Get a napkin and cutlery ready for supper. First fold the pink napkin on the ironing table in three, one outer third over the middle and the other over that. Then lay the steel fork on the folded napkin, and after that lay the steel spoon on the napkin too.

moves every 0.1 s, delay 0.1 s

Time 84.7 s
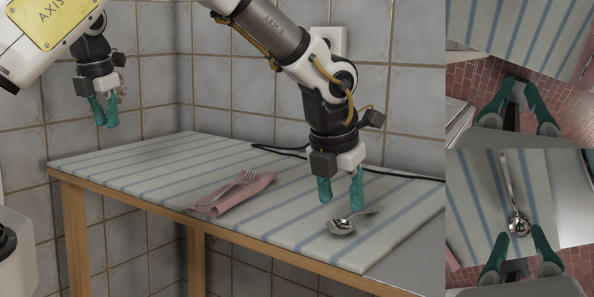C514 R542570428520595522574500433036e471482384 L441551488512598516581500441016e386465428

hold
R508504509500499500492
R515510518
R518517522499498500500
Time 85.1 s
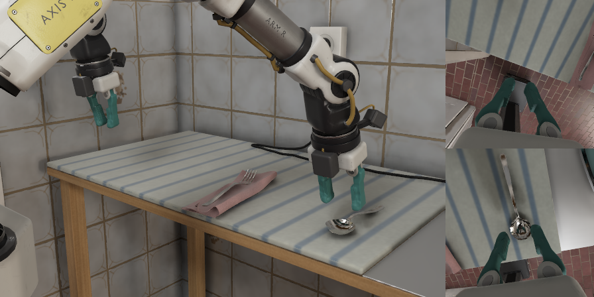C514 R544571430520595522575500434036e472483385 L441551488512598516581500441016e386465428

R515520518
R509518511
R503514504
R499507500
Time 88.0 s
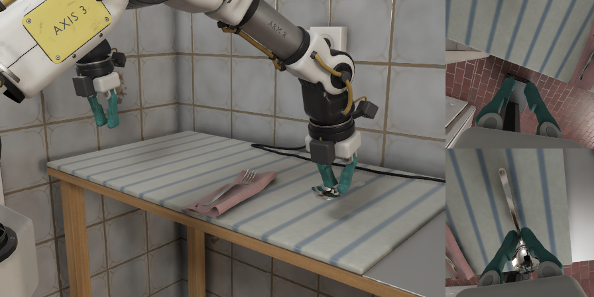C514 R541568442519595523578500437004e473487390 L441551488512598516581500441016e386465428

R457496529500495500500
R456499530500496500500
R456499530500496500500
R456499530500495501500
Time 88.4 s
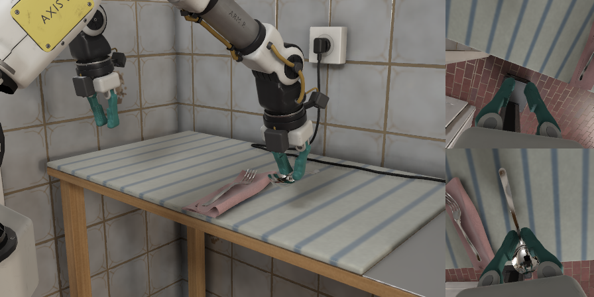C514 R525567454518595524582500443004e464482393 L441551488512598516581500441016e386465428

R456499530500495501500
R460505526500495500500
R464512523500496500500
R476520515500497500500
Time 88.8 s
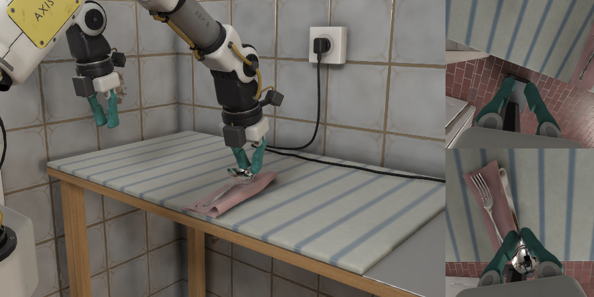C514 R508569466516595525586500448004e458481397 L441551488512598516581500441016e386465428

R487524508
R495522503
R498515500
R499508498
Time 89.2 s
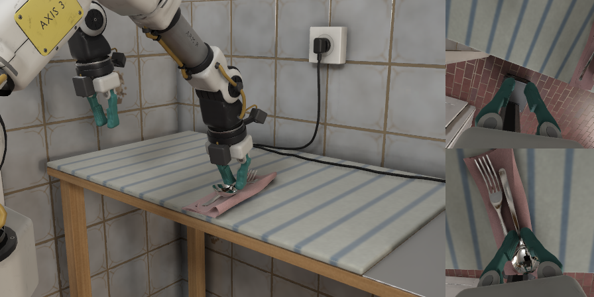C514 R503578469515596525587500450004e457485402 L441551488512598516581500441016e386465428

R500502498501500500510
hold
hold
R499499500
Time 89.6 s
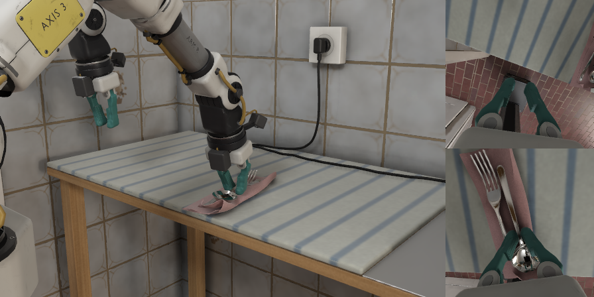C514 R503579469515595527587500450013e457485402 L441551488512598516581500441016e386465428

hold
hold
hold
R500488499
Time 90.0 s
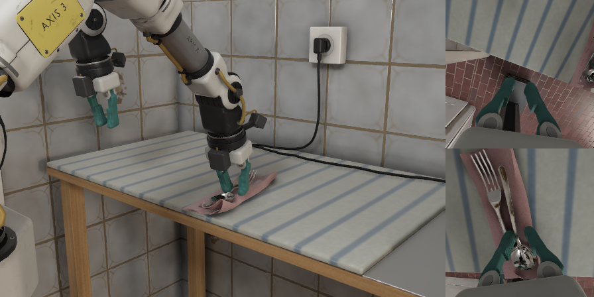C514 R503579469515595526587500450016e457485402 L441551488512598516581500441016e386465428

R499475498500500500540
R497465494500500500540
R495461488500500500540
R493461481499500500540
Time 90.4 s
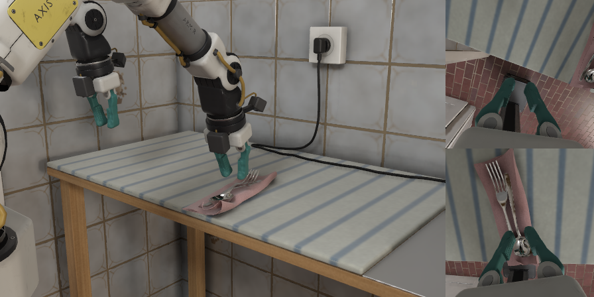C514 R502569468515595527587500450016e455481399 L441551488512598516581500441016e386465428

R492463475499500500540
R491467473500500500540
R491471474500501500540
R492477478
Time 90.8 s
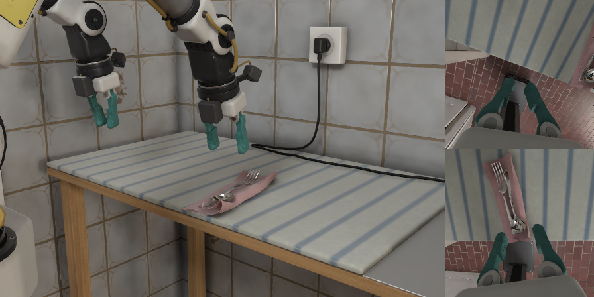C514 R499555458515595527587500450054e450472389 L441551488512598516581500441016e386465428

R494483483499500501500
R496489490
hold
hold
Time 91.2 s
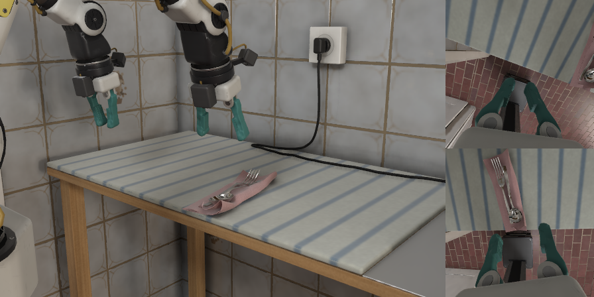C514 R497549453515595526586500450061e446467382 L441551488512598516581500441016e386465428

R500500499
hold
hold
R499499499
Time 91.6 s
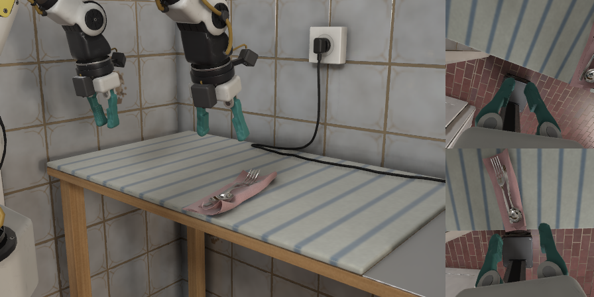C514 R497549453515595526586500450061e446467382 L441551488512598516581500441016e386465428

hold
hold
hold
hold
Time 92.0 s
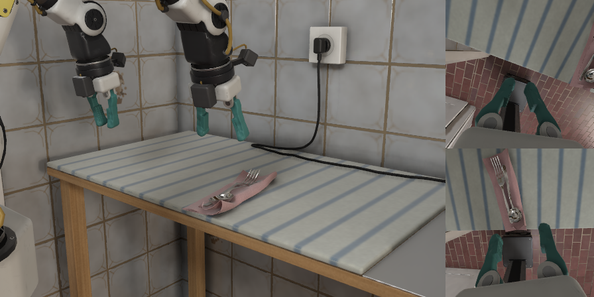C514 R497549453515595526586500450061e446467382 L441551488512598516581500441016e386465428

hold
hold
hold
hold
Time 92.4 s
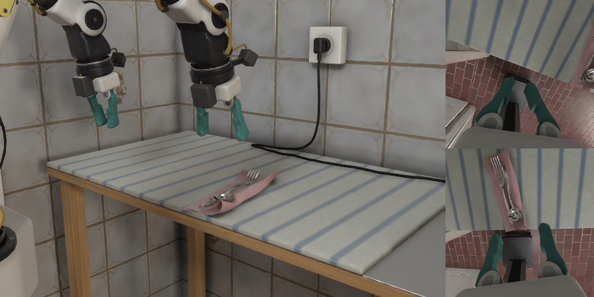C514 R497549453515595526586500450061e446467382 L441551488512598516581500441016e386465428

done
